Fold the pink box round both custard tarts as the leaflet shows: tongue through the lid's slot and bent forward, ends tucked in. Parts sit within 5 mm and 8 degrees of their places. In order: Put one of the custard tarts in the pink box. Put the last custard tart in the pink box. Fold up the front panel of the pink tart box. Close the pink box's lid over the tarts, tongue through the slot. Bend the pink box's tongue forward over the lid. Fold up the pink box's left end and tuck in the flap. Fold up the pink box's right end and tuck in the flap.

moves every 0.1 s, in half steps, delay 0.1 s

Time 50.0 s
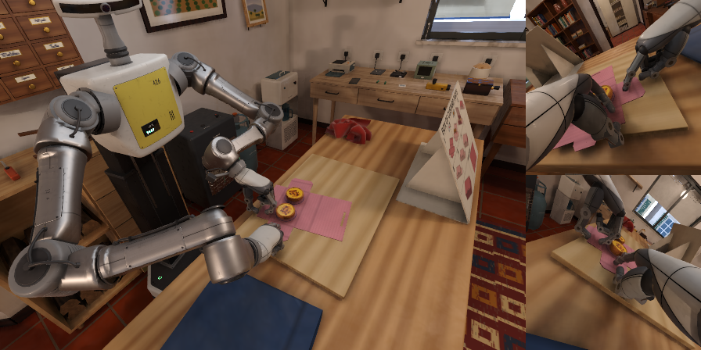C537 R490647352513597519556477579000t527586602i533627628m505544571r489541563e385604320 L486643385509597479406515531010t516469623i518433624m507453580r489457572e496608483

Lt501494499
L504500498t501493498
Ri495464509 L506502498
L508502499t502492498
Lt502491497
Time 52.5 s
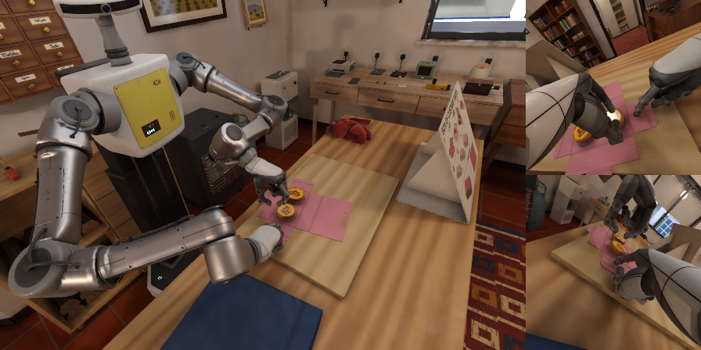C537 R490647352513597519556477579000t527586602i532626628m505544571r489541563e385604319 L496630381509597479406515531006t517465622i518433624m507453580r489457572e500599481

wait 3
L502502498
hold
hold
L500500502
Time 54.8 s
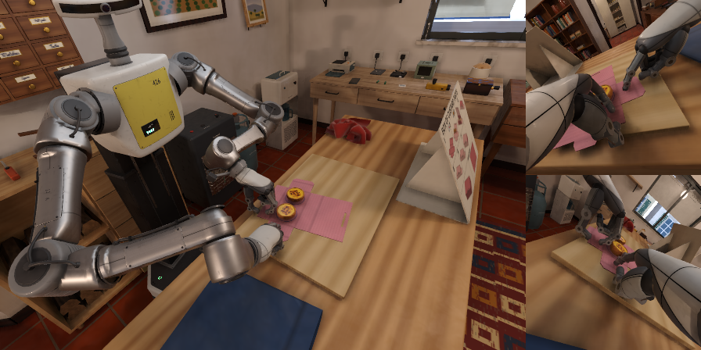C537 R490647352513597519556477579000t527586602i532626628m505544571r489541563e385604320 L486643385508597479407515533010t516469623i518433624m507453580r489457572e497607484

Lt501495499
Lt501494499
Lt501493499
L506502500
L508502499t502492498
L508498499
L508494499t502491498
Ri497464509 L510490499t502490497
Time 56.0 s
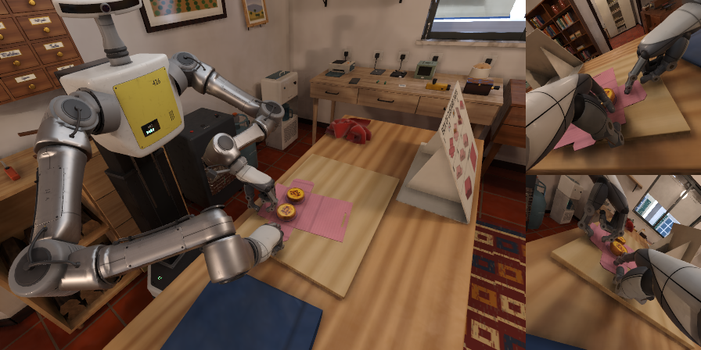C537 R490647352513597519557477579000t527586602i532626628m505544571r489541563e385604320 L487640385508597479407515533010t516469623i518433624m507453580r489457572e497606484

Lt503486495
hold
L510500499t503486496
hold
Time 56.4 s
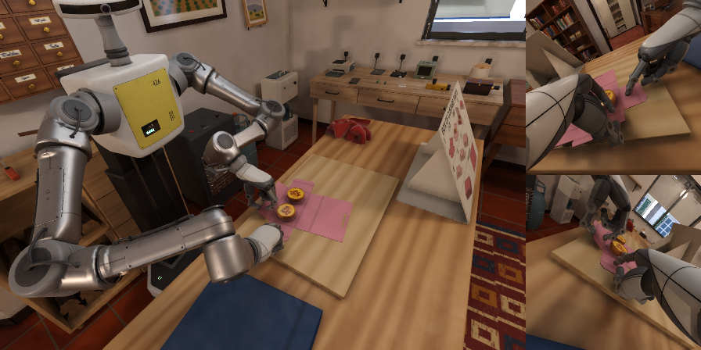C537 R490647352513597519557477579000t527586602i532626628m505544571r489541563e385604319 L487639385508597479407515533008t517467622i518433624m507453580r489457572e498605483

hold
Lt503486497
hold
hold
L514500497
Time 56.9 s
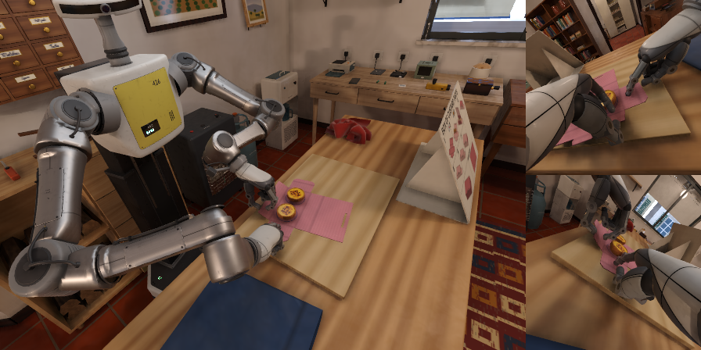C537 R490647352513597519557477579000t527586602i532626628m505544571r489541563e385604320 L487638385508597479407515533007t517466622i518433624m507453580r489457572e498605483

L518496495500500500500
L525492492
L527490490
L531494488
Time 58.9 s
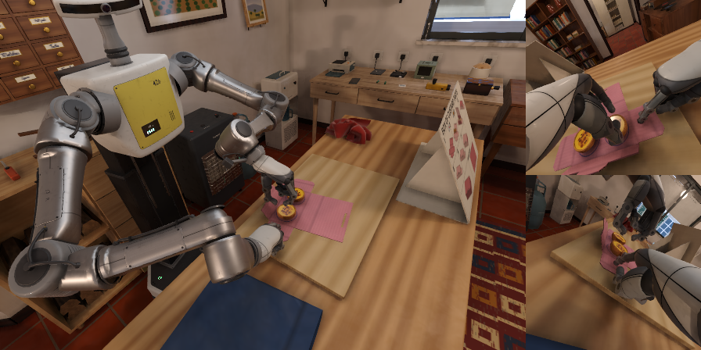C537 R490647352513597519556477579000t527586602i532626628m505544571r489541563e385604319 L500628379506598481407512535007t517466622i518433624m507453580r489457572e502596481

L589490460507506509500e507460478
L595496456507506509500e502464470
L597504454505504508500e496468462
L597512456505504508500
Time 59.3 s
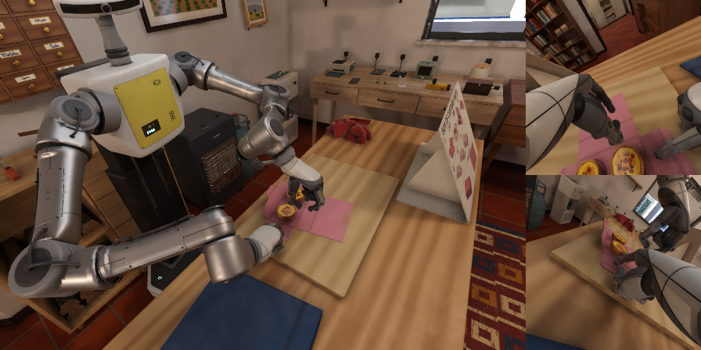C537 R490647352513597519556477579000t527586602i532626628m505544571r489541563e385604319 L519627370497599488408502540007t517466622i518433624m507453580r489457572e503587477

L595524460505504508500
L588534466506504506500
L572538473506504506500
L553540479506506504500
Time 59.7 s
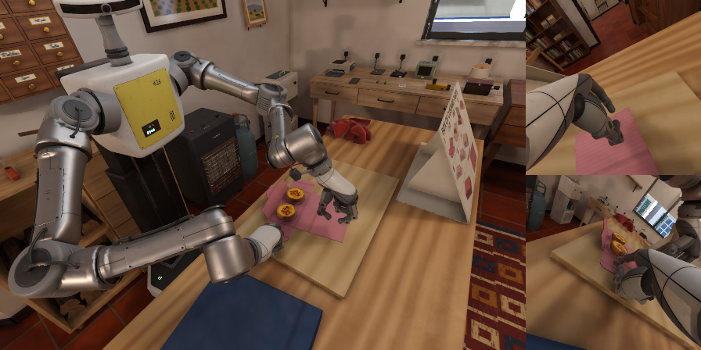C537 R490647352513597519556477579000t527586602i532626628m505544571r489541563e385604319 L538633362490599494410494542007t517466622i518433624m507453580r489457572e500583466

L531540486504504502500
L514538493502502502500
L504524498
hold
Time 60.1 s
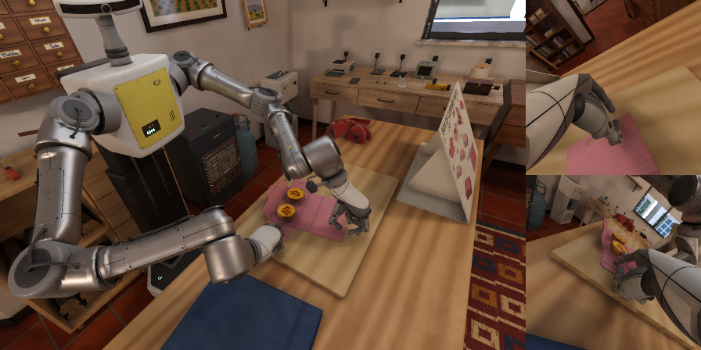C537 R490647352513597519556477579000t527586602i532626628m505544571r489541563e385604319 L543640360486599497411489545007t517466622i518433624m507453580r489457572e494583457

hold
hold
L496514500
L490524501
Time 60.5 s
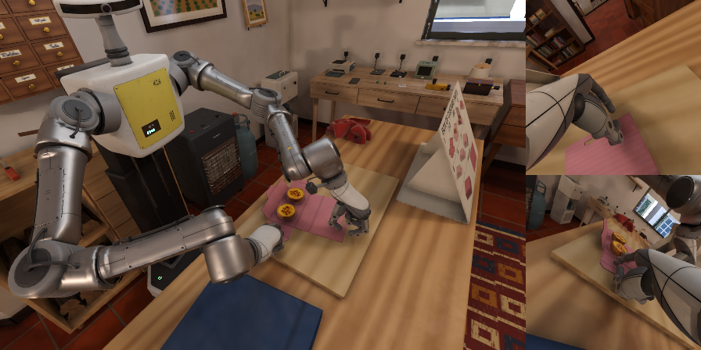C537 R490647352513597519556477579000t527586602i532626628m505544571r489541563e385604319 L543641360487599496411490545007t517466622i518433624m507453580r489457572e494583457

L484520507
L481506511
L485498509e509498513
L494498506
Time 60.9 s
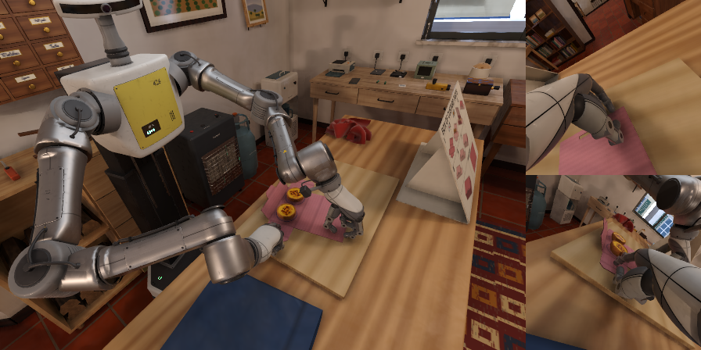C537 R490647352513597519556477579000t527586602i532626628m505544571r489541563e385604319 L540643361487599496411490545008t517466622i518430624m507453580r489457572e495586459

Li500504499
L498500502
Li500506498
Ri495464509 L500500502i501507498
Li501508497
Li501509497
L498502504
L496500504i501510496
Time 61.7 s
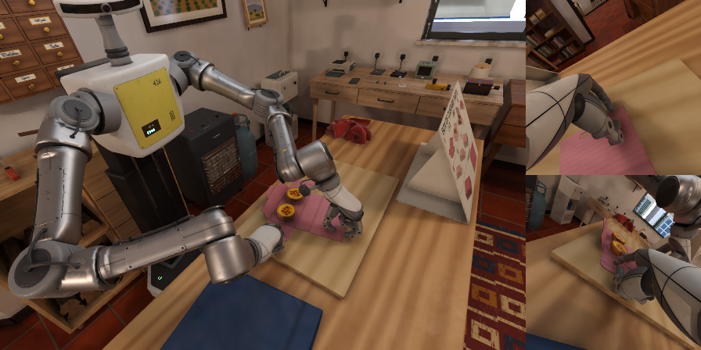C537 R490647352513597519556477579000t527586602i532626628m505544571r489541563e385604319 L539643361487599496411490545009t517466622i518429625m507453580r489457572e496585460

L496496504i502510496
L496488504i502511496
L496480506i502512495
L494468506i502513495
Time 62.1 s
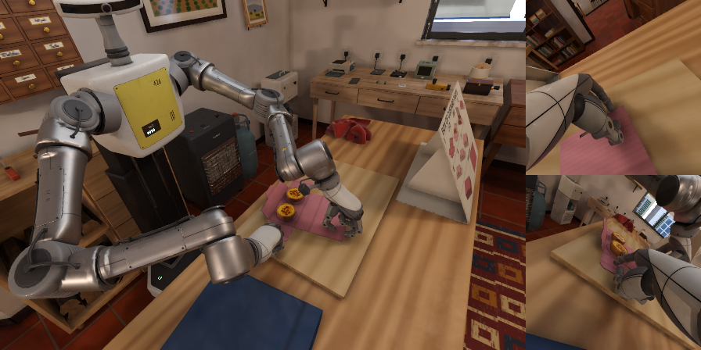C537 R490647352513597519556477579000t527586602i532626628m505544571r489541563e385604319 L539642361487599496411490545009t517466622i518429625m507453580r489457572e496585461

L488460507i502514494
L479450511i502514494
Ri494464509 L469448516
L457450521i502514494
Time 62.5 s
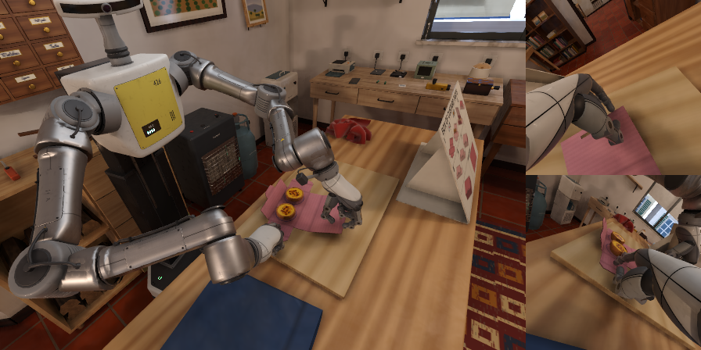C537 R490647352513597519556477579000t527586602i533626628m505544571r489541563e385604319 L538635362487599496411490544008t517466622i518430625m507453580r489457572e499582463

L448458527502500502500i502513495e518486529
L442472528e516490529
L448480525i500505500
L477478511i499499503
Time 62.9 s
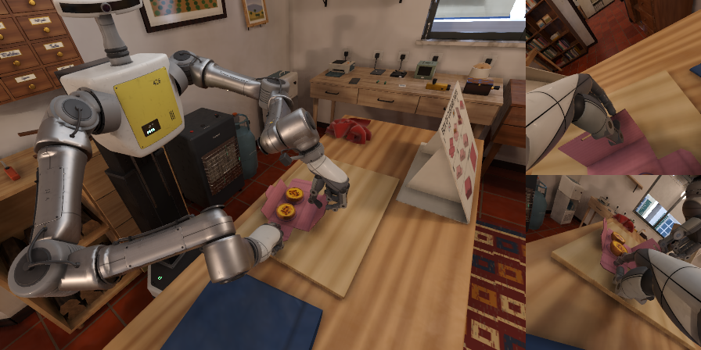C537 R490647352513597519556477579000t527586602i531626628m505544571r489541563e385603320 L528623367488599496411491544002t517466622i520443618m507453580r489457572e503579470

L508472495i499495504
L515476489i498491504
Li499492503
hold
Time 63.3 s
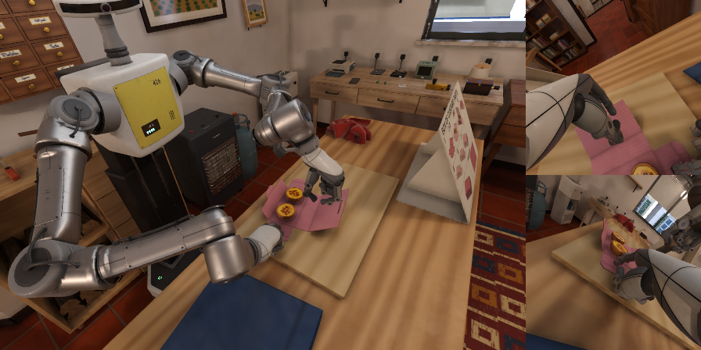C537 R490647352513597519556477579000t527586602i532626628m505544571r489541563e385603320 L526618368487599496411490544003t517466622i520441621m507453580r489457572e503576470

hold
Ri496464509 Li499499500
hold
Lt500501501i499497502m500500501
Lt498508506i499488508m499499509r500501505
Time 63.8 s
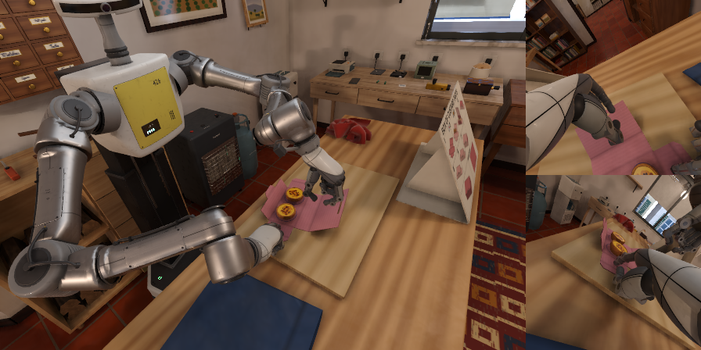C537 R490647352513597519556477579000t527586602i532626628m505544571r489541563e385603320 L526618367487599497411490544007t517466622i518434624m507453580r489457572e503576470

Lt495523512i502472512m498486535r499499526
Lt493536510i506463508m498456550r498470553
Lt494533504i506471502m500444541r498440551
Li505488499m501456516r501441528
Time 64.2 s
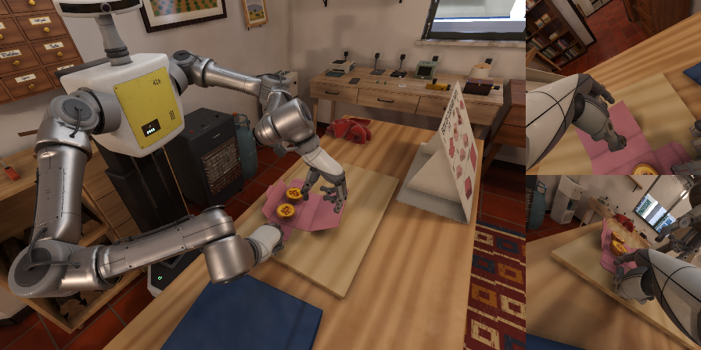C537 R490647352513597519556477579000t527586602i532626628m505544571r489541563e385603320 L526618367487599497411490544069t511496636i522397636m505425628r488442618e503576470

Lt499509498i502494499m502475502r502467506
Lm501488499r501484498
Ri495464509 Lr500490498
hold
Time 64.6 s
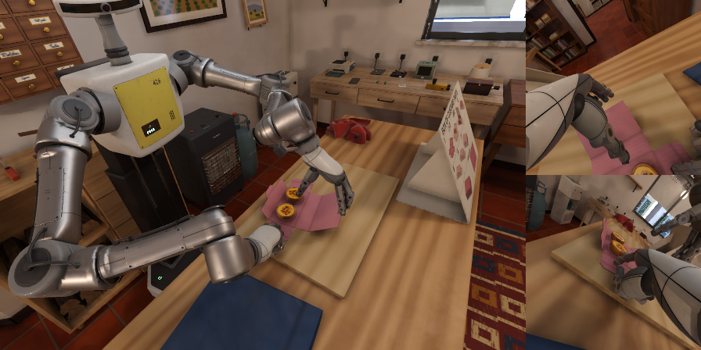C537 R490647352513597519556477579000t527586602i532626628m505544571r489541563e385603320 L526618367487599497411490544104t509510633i525387635m507388635r489391632e503576470

Lt502488501
Lt503479502
Lt503478501
Lt503481499
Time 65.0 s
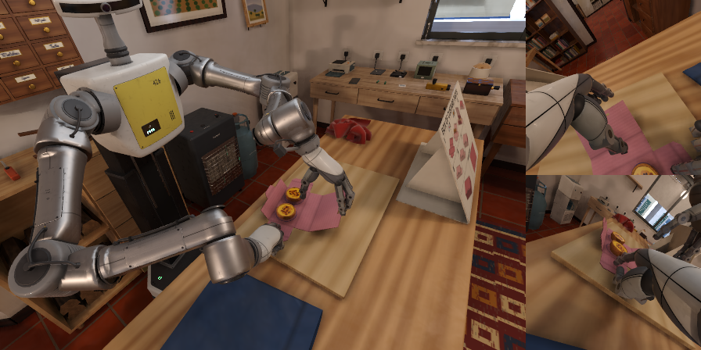C537 R490647352513597519556477579000t527586602i532626628m505544571r489541563e385603320 L526618367487599497411490544091t511494635i525387635m507387635r489387631e503576470

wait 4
Ri495464509
hold
hold
L518518501510500499500
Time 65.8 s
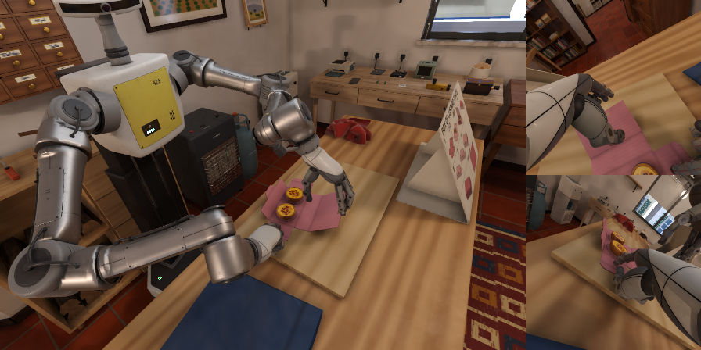C537 R490647352513597519556477579000t527586602i532626628m505544571r489541563e385603320 L526618367487599497411490544076t514479634i525387635m507387635r489387631e503576470

L530538502516498495500
R494538498 L524558502514498497500
L506566502508500501500
L487544511504500504500
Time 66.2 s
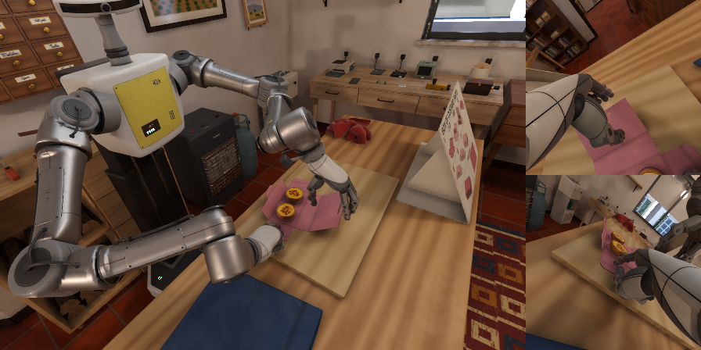C537 R490647352513597519556477579000t527586602i532626628m505544571r489541563e385603320 L530624368488599505411487543076t514479634i525387635m507387635r489386631e501577466

Ri494461509 L471514518502500504500
L458500523502500506500e511504521
L450508527503500508500e509506521
L450526527507500514500i500509503
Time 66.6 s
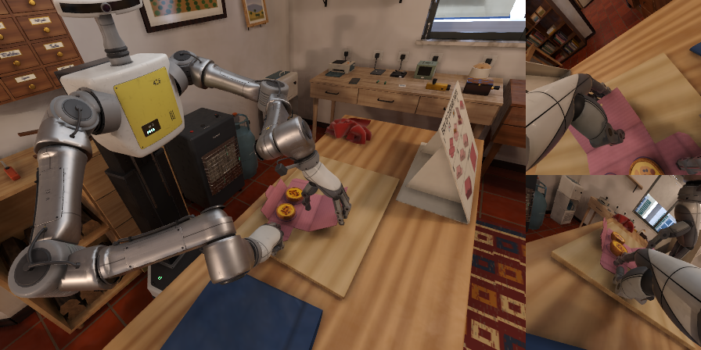C537 R490647352513597519556477579000t527586602i532626628m505544571r489541563e385604319 L525629371486599506411485543080t514479634i525379632m507387635r489385631e502580468

Ri495464508 L450542525511502521500i500512505
L467526516511500521500
L475514512511500519500
L477506511
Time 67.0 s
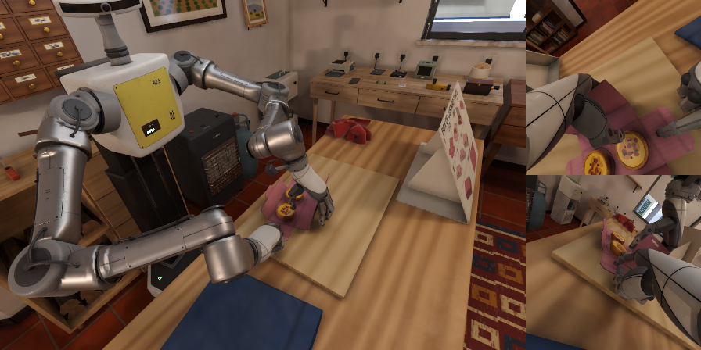C537 R490647352513597519556477579000t527586602i531626628m505544571r489541563e385603320 L516634375477597510413475542076t514479634i525387635m507387635r489386631e502583470

Ri495464509 L477500511
L481496511496500494500
L485490509495500488500
L485486509493500486500
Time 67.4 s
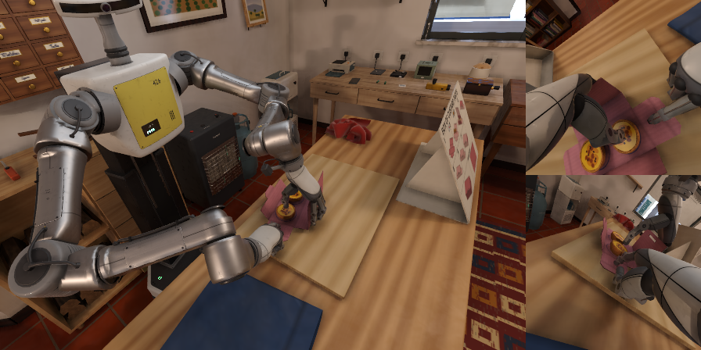C537 R490647352513597519556477579000t527586602i532626627m505544571r489541563e385603320 L511634377472595513414469541076t514479634i525387635m507387635r489386631e502584472

L481484509493500488500
L477482511495500490500
L477478511497500492500e507490509
L481476509
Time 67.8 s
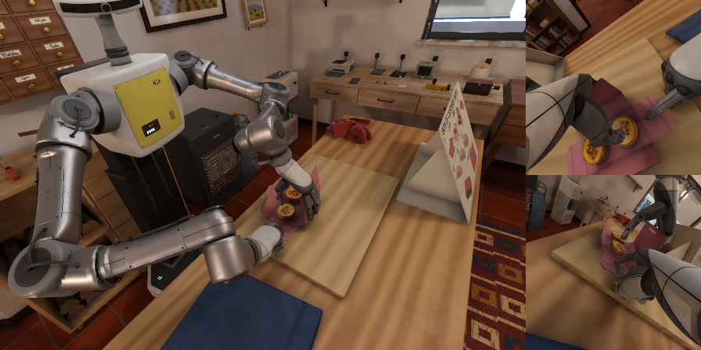C537 R490647352513597519556477579000t527586602i532626627m505544571r489541563e385603320 L507631379483598508411481542078t514479634i525386634m506385635r489386631e503585475

Ri496464509 L488472507
Ri496464509 L485472509498500496500
L479478513495500490500
L469494516491500481500
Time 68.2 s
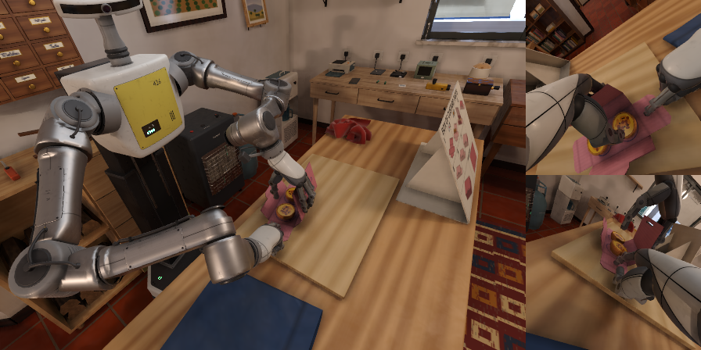C537 R490647352513597519556477579000t527586602i532626627m505544571r489541563e385604319 L504625381486599506411485542077t514479634i525386634m507386635r489386631e505582476

L461508519488500475500
L459520519486502471500
L463528518488500471500
L469530514488500471500
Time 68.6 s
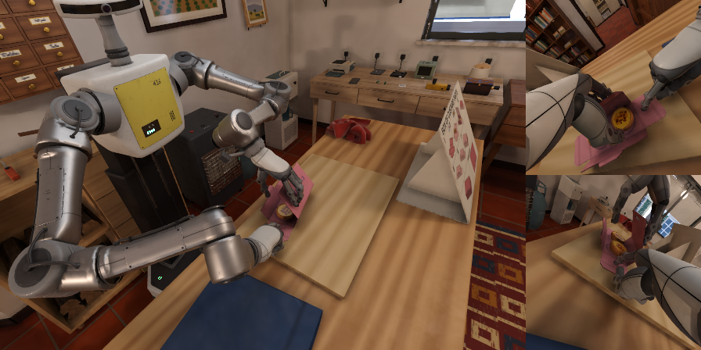C537 R490647352513597519556477579000t527586602i532626627m505544571r489541563e385604319 L497625384503600498410504543077t514479634i525386634m507386635r489386631e504586479

L475530510488500473500e492524501
Ri495464509 L487528509488500473500e494518502
L496526506488500475500
L500518502491500483500
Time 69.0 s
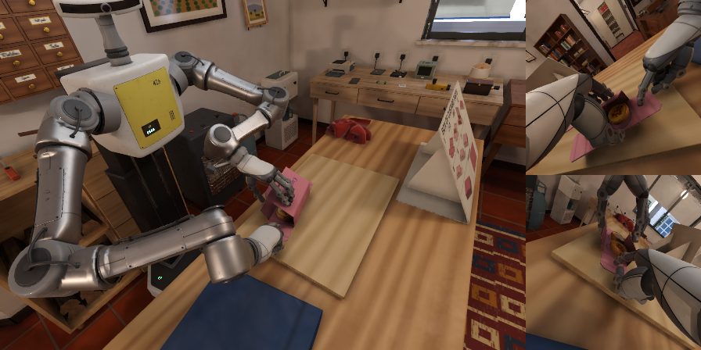C537 R490647352513597519556477579000t527586602i532626627m505544571r489541563e385604319 L492630386524596488413526541076t514479634i525387634m507386635r489386631e503591479

hold
L502504500
Lt500499501
hold
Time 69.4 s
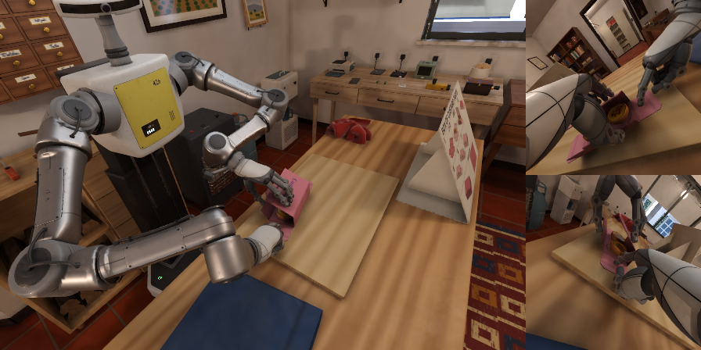C537 R490647352513597519556477579000t527586602i532626627m505544571r489541563e385604319 L492632386531594485415535540077t514479634i525387634m507386635r489386631e502593479

hold
L506502506502512500500
L509502513502526498500t500500499
L511502517502532498500
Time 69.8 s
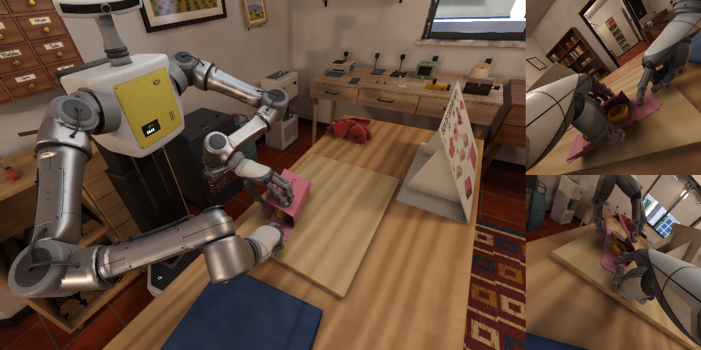C537 R490647352513597519556477579000t527586602i532627627m505544571r489541563e385604319 L493632386531594484416534543076t514479635i525387634m507386635r489386631e503592480

L513502515502530498500e525472554
L515502515502532498500e522468556
L517502513502534496500e520470557
L517502513502532496500e516474555
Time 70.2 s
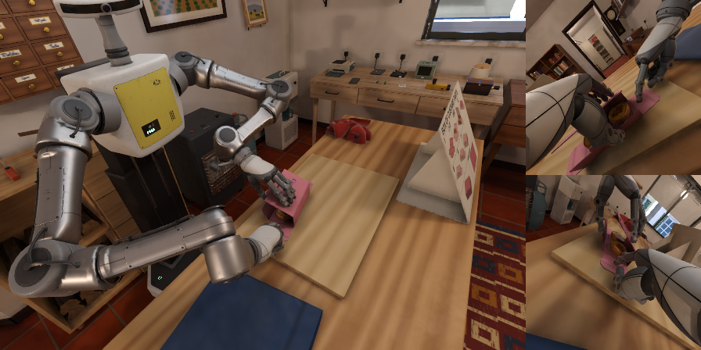C537 R490647352513597519556477579000t527586602i532626627m505544571r489541563e385604320 L495633389529593479429535561076t514479634i525386634m507387635r489386631e507587491

L515500511502528496500e513476549
L515500509500526496500t500499501e511478543
L514502507500524496500
L514502507502522496500
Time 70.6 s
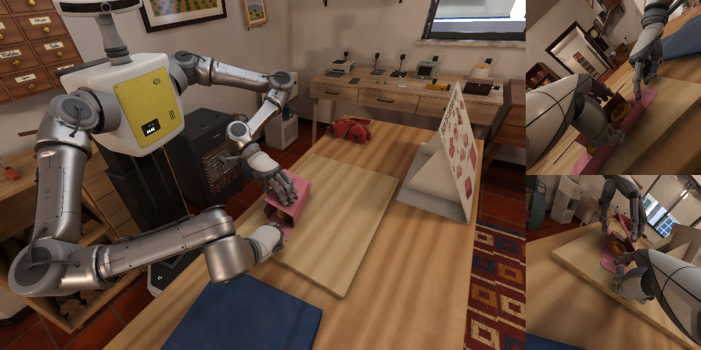C537 R490647352513597519556477579000t527586602i532626627m505544571r489541563e385603320 L497632391528593475445537575077t514479634i525386634m507387635r489386631e510582501

L514500505502520496500t500498500
L512500503500516498500t501498499
L508500501t500499498
L506500500
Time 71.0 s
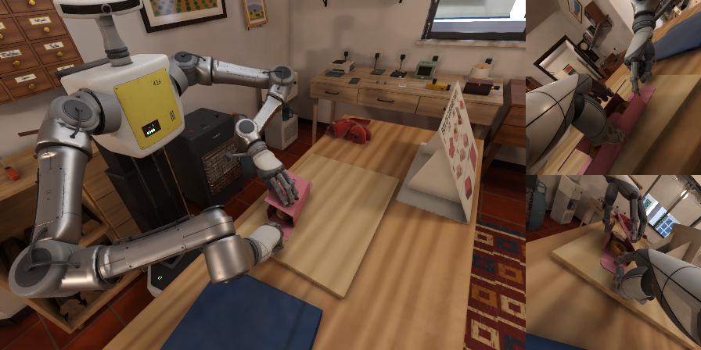C537 R490647352513597519556477579000t527586602i532626627m505544571r489541563e385604319 L499633392527592472456537582076t514478635i525386634m507387635r489386631e511579506

Ri496464509
hold
hold
L504502500506504502500
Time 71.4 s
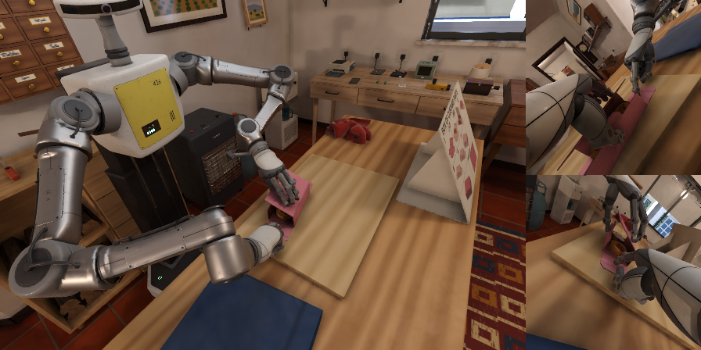C537 R490647352513597519556477579000t527586602i532626627m505544571r489541563e385604319 L500633392526592471457538582076t514479633i525386634m507387635r489386631e511579507

L504504502510506505500
L504504502512508505500
L504504502512508505500
L504504500510506505500
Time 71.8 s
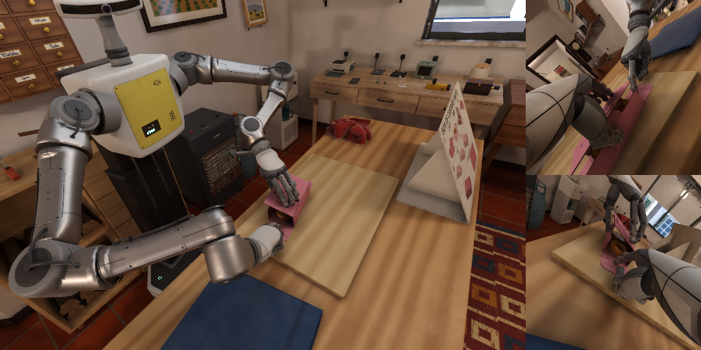C537 R490647352513597519556477579000t527586602i532626627m505544571r489541563e385604319 L500633393523594476460531586076t514478633i525386634m507387635r489386631e512575507

L504504500508504505500
Ri495464509 L504504500506502502500
hold
L502502500
